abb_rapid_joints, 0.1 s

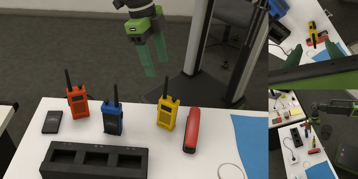R joints -18 157 19 -91 -91, 668 283 1028, -11 31 -95, -95 -33 0, 64. Torso joints 770. Camera 1072 664 1453, -47 -56 -68, -76 64 1
MoveAbsJ [-17.6,157.4,18.9,-90.5,-91.4], vmax, fine, tool0;
g_MoveTo 64.3;
Set_torso [769.9];

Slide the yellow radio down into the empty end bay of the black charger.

Set_torso [742.0];
